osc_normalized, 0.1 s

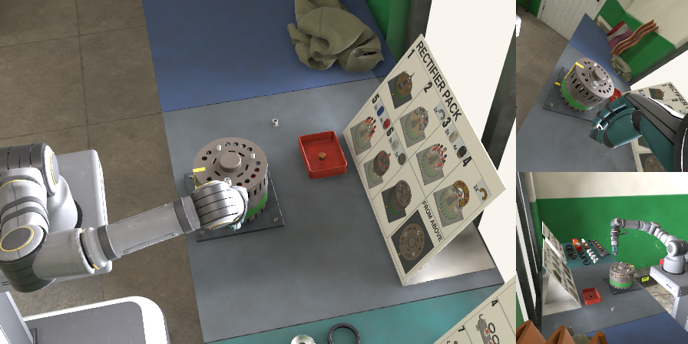R 426 -164 144, 0 0 -100, 51 86 0, 6, tips 13 30 104, 20 47 104, 5 50 105. Base. Camera 315 -1001 1279, 12 64 -76, 98 -21 -2

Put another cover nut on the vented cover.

[0.024, 0.055, 0.020, 0.002, 0.000, 0.111, 1.00, 0.000, 0.000, 0.000, 0.000, 0.000, 0.000, 0.000, 0.000, 0.000, 0.000, 0.000, 0.000]
